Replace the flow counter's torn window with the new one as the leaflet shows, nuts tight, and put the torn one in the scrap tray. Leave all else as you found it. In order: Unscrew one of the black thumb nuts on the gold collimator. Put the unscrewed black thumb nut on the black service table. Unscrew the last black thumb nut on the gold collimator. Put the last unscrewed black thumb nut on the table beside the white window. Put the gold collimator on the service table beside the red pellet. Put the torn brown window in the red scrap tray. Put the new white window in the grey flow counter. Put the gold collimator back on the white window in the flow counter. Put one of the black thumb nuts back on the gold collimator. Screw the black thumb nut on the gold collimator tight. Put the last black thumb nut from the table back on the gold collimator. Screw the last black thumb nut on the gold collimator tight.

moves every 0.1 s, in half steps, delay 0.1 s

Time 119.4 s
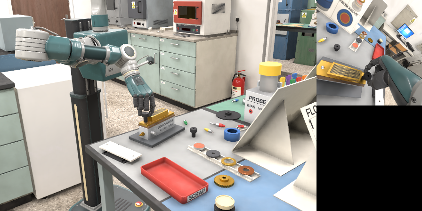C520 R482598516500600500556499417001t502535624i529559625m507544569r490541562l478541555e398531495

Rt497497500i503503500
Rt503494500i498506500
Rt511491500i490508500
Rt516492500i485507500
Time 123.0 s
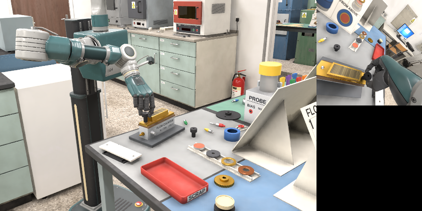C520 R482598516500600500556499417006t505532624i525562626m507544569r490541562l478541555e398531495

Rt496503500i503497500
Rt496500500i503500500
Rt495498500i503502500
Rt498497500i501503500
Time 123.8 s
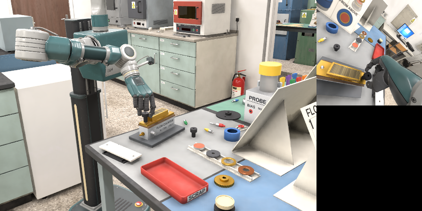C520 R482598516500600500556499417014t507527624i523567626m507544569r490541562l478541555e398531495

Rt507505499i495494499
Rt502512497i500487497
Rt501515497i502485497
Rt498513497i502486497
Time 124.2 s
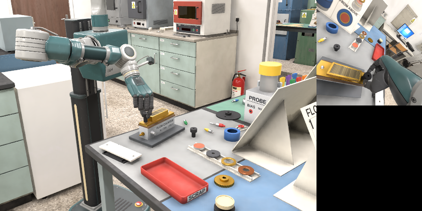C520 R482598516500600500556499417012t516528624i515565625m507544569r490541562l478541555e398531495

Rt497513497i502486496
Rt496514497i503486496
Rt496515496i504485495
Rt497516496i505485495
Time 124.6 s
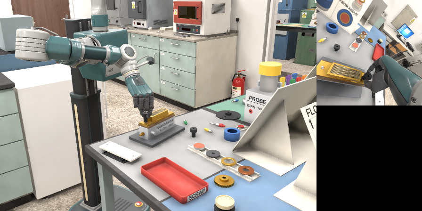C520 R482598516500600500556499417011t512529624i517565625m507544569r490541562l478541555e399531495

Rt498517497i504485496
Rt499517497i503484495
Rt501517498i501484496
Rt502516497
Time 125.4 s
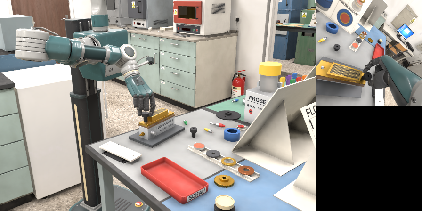C520 R482598516500600500556499417004t499533624i531560625m507544569r490541562l478541555e398531495

Rt509492500i491508500
Rt515492500i485507500
Rt515494500i486505500
Rt510501499i493498499
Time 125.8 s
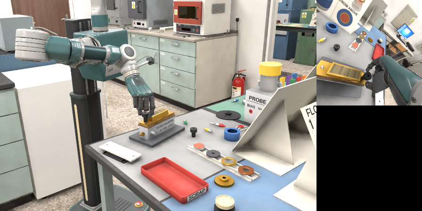C520 R482598516500600500556499417016t510526624i520568626m507544569r490541562l478541555e398531495

Rt504510498i498490498
Rt501515497i501484497
Rt498514497i502485497
Rt497513497
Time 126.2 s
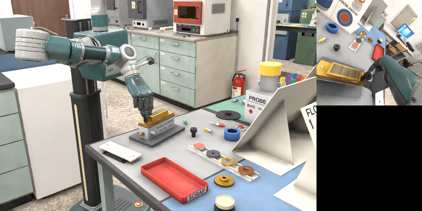C520 R482598516500600500556499417011t516528624i515565625m507544569r490541562l478541555e398531495

Rt497513497i504486496
Rt497514497
Rt497515496i505485495
Rt497516497
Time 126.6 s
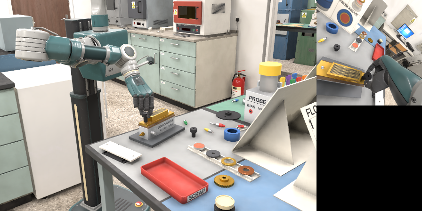C520 R482598516500600500556499417010t512529624i518564625m507544569r490541562l478541555e399531495

Rt498517497i503484495
Rt500517498i501484496
Rt502517498i500484496
Rt496503500i503497500
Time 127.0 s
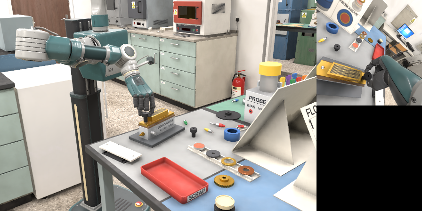C520 R482598517500600500556499417004t503533624i527561625m507544569r490541562l478541555e399531495

Rt496500500i504500500
Rt495498500i504502500
Rt499496500i501504500
Rt506493500i494507500
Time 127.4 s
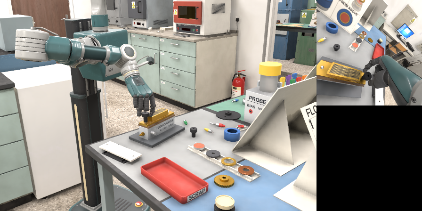C520 R482598516500600500556500417004t499533624i531560626m507544569r490541562l478541555e398531495

Rt514492500i487508500
Rt516493499i484506499
Rt512498499i490501499
Rt506506498i496493498
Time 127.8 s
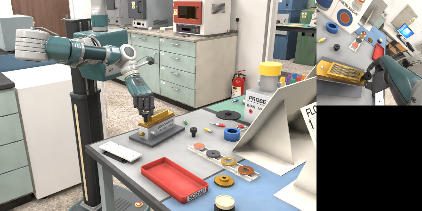C520 R482598516500600500556499417016t513525624i517569625m507544569r490541562l478541555e398531495

Rt502513498i501486498
Rt501515497i502485497
Rt497513497i502486497
Rt497513497i503486496
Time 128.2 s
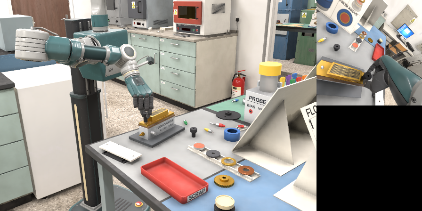C520 R482598516500600500556499417011t516528624i515565625m507544569r490541562l478541555e398531495

Rt496514497i504486496
Rt496515497i504485496
Rt497516497i504485496
Rt498517497i504484496
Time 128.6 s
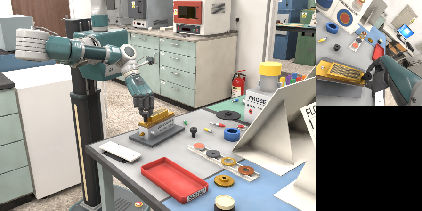C520 R482598516500600500556499417010t510529624i519564625m507544569r490541562l478541555e399531495

hold
Rt501517497i500484495
Ri498485495
Rt496501500i504499500
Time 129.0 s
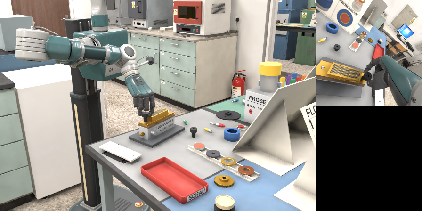C520 R482598516500600500556499417003t503534624i527560625m507544569r490541562l478541555e398531495

Rt495498500i505502500
Rt497497500i503503500
Rt502494500i497506500
Rt511492500i490508500
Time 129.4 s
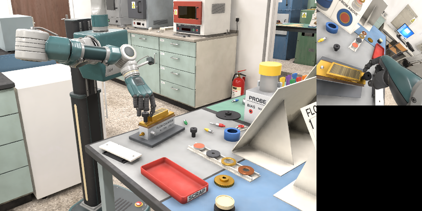C520 R482598516500600500556500417005t498532624i532561625m507544569r490541562l478541555e398531495

Rt516492500i485507500
Rt514496500i487503500
Rt508503499i493496499
Rt503511498i499489498
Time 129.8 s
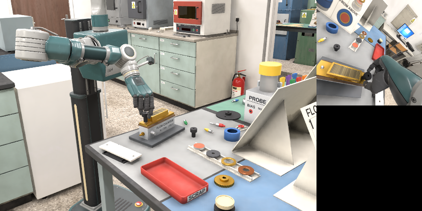C520 R482598516500600500556499417017t515525624i516569625m507544569r490541562l478541555e398531495

Rt501515497i501485497
Rt498514497i502486497
Rt497513497
Rt497514497i504486496
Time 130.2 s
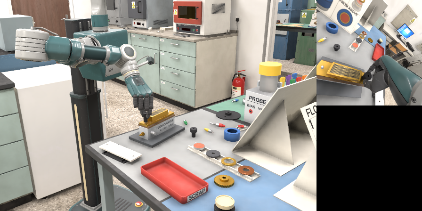C520 R482598516500600500556499417011t515529624i515565625m507544569r490541562l478541555e398531495

Rt497514496i505485495
Rt497515496i505485495
Rt498516497i504485496
Rt499517497i502485496
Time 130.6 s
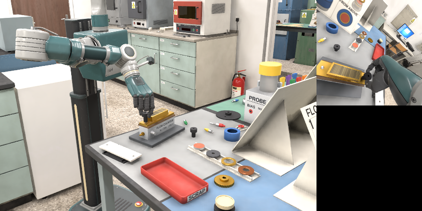C520 R482598516500600500556499417009t509530624i522563625m507544569r490541562l478541555e399531495

Rt500517498i500484496
Rt502517498i499485496
Rt496502500i503497500
Rt495499500i504501500
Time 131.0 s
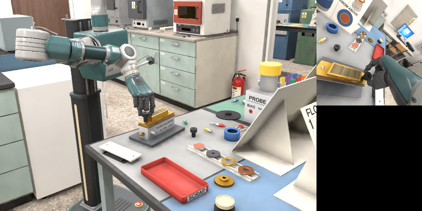C520 R482598517500600500556499417002t502535624i528559626m507544569r490541562l478541555e399531495

Rt496498500i504502500
Rt500495499i500505499
Rt508492500i493507500
Rt515491500i486508500
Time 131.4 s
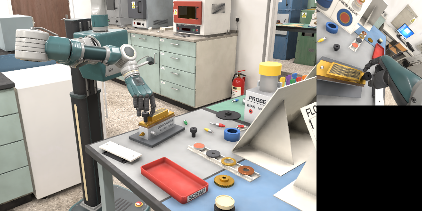C520 R482598516500600500556499417007t499531624i531563625m507544569r490541562l478541555e398531495

Rt516494500i485505500
Rt511500499i491499499
Rt505508498i497491498
Rt501514497i501486497
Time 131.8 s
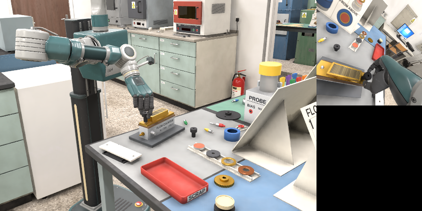C520 R482598516500600500556499417015t516526624i515568625m507544569r490541562l478541555e398531495

Rt497514497i502485497
hold
Rt497513497i503486496
Rt498514497i504486496
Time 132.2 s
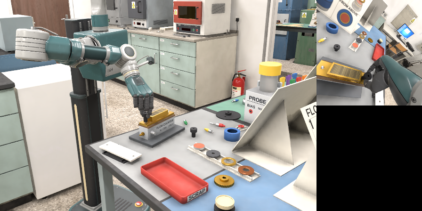C520 R482598516500600500556499417011t514528624i515565625m507544569r490541562l478541555e399531495

Rt497515497i504486496
Rt497516497i504485496
Rt498516497i504485496
Rt499517497i502484496
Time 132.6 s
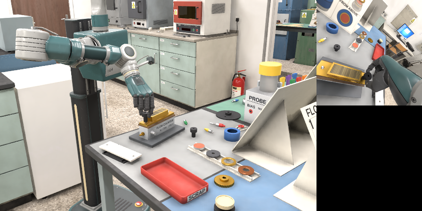C520 R482598516500600500556499417009t508530624i521564626m507544569r490541562l478541555e399531495

Ri500484495
Rt497502500i503497500
Rt497499500i504500499
Rt496497500i504502499
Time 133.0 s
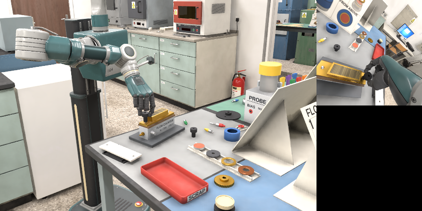C520 R482598516500600500556499417004t502533624i528560626m507544569r490541562l478541555e398531495

Rt499497500i502504500
Rt505494500i496506500
Rt512493500i489507500
Rt515494500i485505500
